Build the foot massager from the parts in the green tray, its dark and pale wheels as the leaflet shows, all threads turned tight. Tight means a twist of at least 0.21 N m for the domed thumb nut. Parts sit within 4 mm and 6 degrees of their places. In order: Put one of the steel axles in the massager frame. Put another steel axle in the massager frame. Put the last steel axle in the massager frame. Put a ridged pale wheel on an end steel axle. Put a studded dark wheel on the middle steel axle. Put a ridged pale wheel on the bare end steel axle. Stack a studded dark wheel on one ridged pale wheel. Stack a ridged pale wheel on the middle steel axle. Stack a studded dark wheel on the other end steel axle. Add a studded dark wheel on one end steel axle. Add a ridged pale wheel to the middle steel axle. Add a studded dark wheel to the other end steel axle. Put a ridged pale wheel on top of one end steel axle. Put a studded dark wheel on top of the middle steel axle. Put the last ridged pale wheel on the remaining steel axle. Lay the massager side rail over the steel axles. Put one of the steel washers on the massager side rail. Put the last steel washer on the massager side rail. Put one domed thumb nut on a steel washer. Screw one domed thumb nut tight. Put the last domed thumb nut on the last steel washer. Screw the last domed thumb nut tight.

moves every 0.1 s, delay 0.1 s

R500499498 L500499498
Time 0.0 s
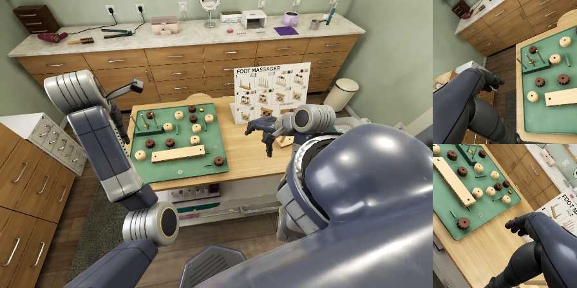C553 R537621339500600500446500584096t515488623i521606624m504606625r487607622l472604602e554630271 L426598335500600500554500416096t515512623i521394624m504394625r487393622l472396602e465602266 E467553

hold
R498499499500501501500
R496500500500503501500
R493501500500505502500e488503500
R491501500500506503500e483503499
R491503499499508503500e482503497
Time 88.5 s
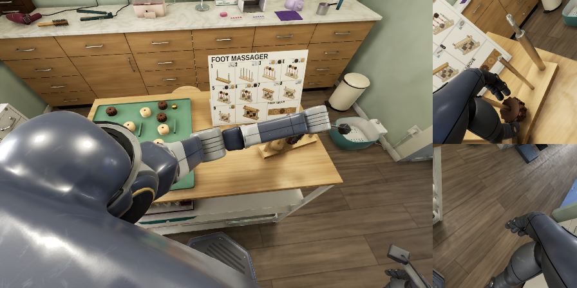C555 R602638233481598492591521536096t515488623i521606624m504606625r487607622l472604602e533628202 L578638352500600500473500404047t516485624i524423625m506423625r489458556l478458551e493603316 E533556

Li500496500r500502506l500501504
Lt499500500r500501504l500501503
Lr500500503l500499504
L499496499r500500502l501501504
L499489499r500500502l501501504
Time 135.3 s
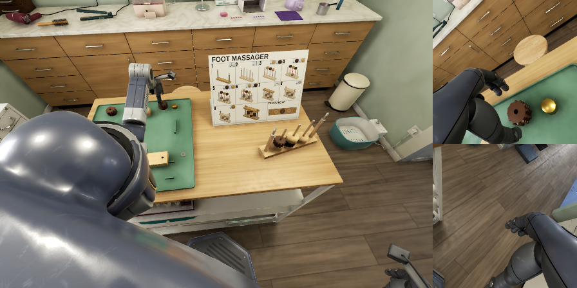C555 R603638233481598492591521536096t515488623i521606624m504606625r487607622l472604602e534628202 L431640411500600500521500402065t515493625i524413625m507413625r490460566l478461560e435610310 E533556

L500507498
L500514498t500495500i500502500m500502500r500500499l501500499
L500518499t500498500r500499500l501500500
L500515499t500497500i500502500m500502500r500500499
L500510498t500501500r500500501
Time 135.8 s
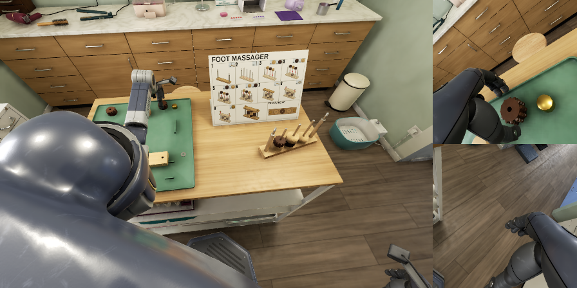C555 R603638233481598492591521536096t515488623i521606624m504606625r487607622l472604602e534628202 L431647411500600500521500402060t515490625i523415625m507415625r490460566l479461559e436611309 E533556

L501504498
L501500499
hold
Lt500496500i500504500m500504500
Lt500489500i500512500m500512500
Lt500489500i500512500m500512500
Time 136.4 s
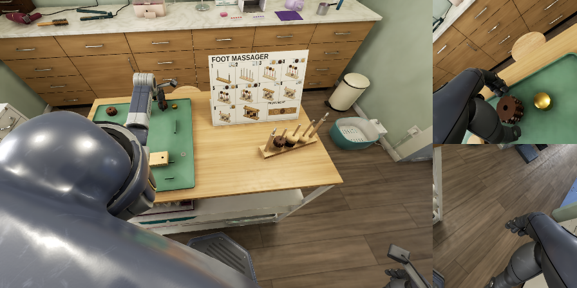C555 R603638233481598492591521536096t515488623i521606624m504606625r487607622l472604602e534628202 L431650411500600500521500402059t515490625i523416625m507416625r490460566l479461560e437612308 E533556

Lt500490500i500506500m500505500
Lt500501500
Lt501496499i500502499m500502499r500500499l500500499
Lt501492498i500505499m500505498r500500497l500500497
Lt501488498i500505499m500506498
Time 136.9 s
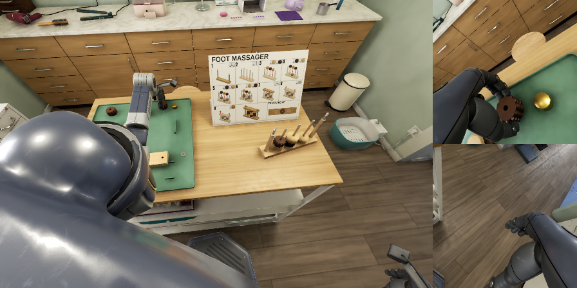C555 R603638233481598492591521536096t515488623i521606624m504606625r487607622l472604602e534628202 L431650411500600500521500402044t515484625i524425625m507425626r490460566l479461560e437612308 E533556

Lr500500497
Lt500489498i499507499m500506499r500500497l501499497
hold
Lr500500497
Lr500500497l500500498
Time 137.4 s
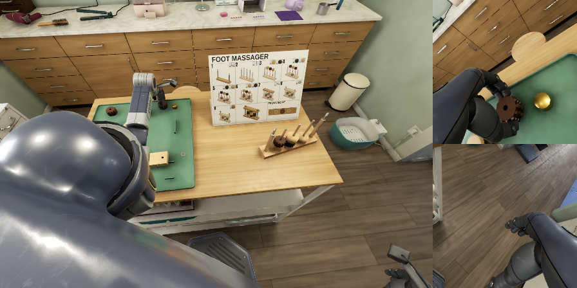C555 R603638233481598492591521536096t515488623i521606624m504606625r487607622l472604602e534628202 L431650411500600500521500402041t515483624i524426625m507426625r490460561l479460555e437612308 E533556

L500498499
L500492499t501488499r500499497l500500498
L501484497
L509474493
L519468487500502500500i499506499r499499499l500499499
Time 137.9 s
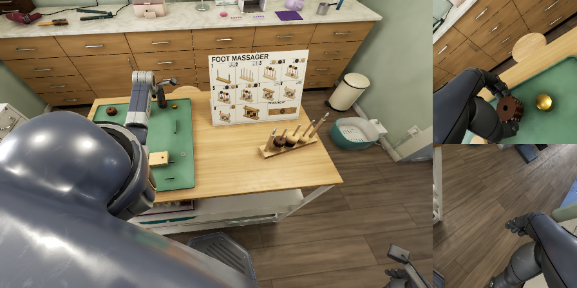C555 R603638233481598492591521536096t515488623i521606624m504606625r487607622l472604602e534628202 L431646411500600500521500402041t515483624i524426625m507426625r490459557l479460552e437612308 E533556

L530468481500504500500
L537471477500504500500e503505495
L541475475499504500500t502488498r500498499l500499499
L542477474499504500500
L544479475499505500500
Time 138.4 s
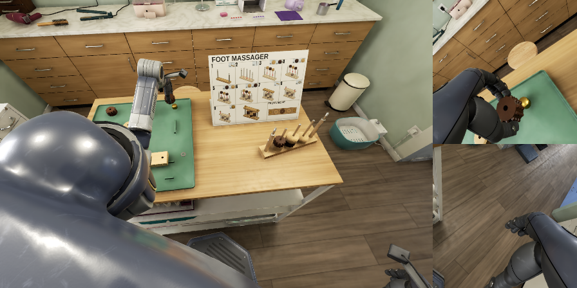C555 R603638233481598492591521536096t515488623i521606624m504606625r487607622l472604602e534628202 L448630401500600501516501401041t515483624i524426625m507426625r490458556l478459551e438614306 E533556

L545481475499505500500
L546482475500504499500
L547483476500504499500e509499506
L547484478499504500500
L547485480499504500500
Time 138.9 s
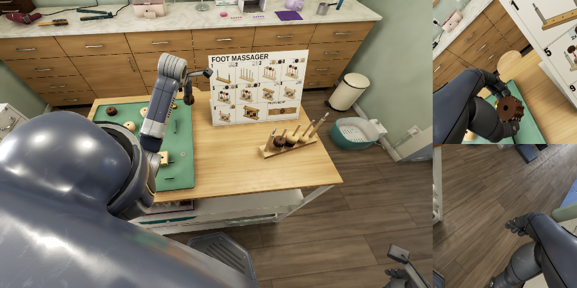C555 R603638233481598492591521536096t515488623i521606624m504606625r487607622l472604602e533628202 L473620388500600501507501400041t516483624i524426625m507426625r490457556l478458551e444616307 E533556

L548486481500505500500
L549487482500505500500
L550488484499504500500
L551489486499504500500e521488518
L551490487500505500500t500488498e522487517
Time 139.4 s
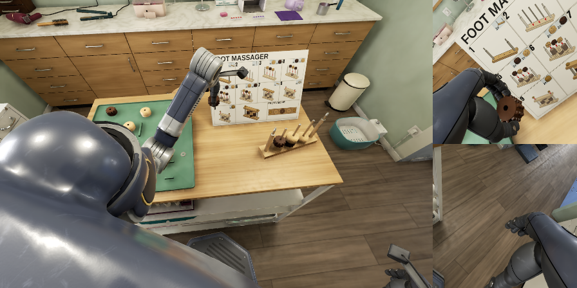C555 R603638233481598492591521536096t515488623i521606624m504606625r487607622l472604602e533628202 L500613378500600500499500400041t516483624i524426625m507426625r490457556l478458551e454613314 E533556

L550490488500505500500e526487515
L551490488500504499500e529486514
L551491489500504499500e530485513
L551491489500504500500e532484510
L551491489500504500500e533483508
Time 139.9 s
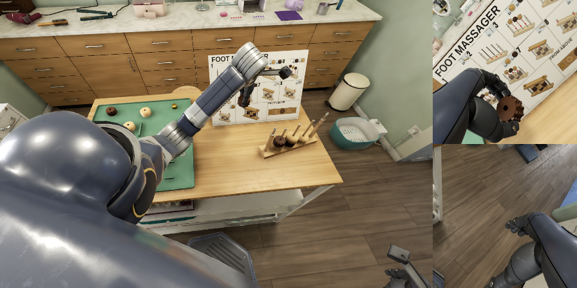C555 R602638233481598492591521536096t515488623i521606624m504606625r487607622l472604602e533628202 L528608372500600500491500400041t515483624i524426625m507426625r490457556l478458551e469605323 E533556

L551492490501504499500e533482505
L551493490501504499500
L551493490500505500500
L551494490500505499500
L551495490500504499500
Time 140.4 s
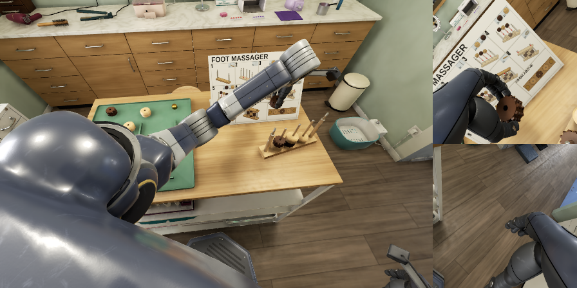C555 R602638233481598492591521536096t515488623i521606624m504606625r487607622l472604602e533628202 L557604367499600500483500402041t515483624i524426625m507426625r490457556l478458551e488594325 E533556

L551498490500504499500
L548502491501504499500
L542505492501504500500
L529505494
L516504497500501499500
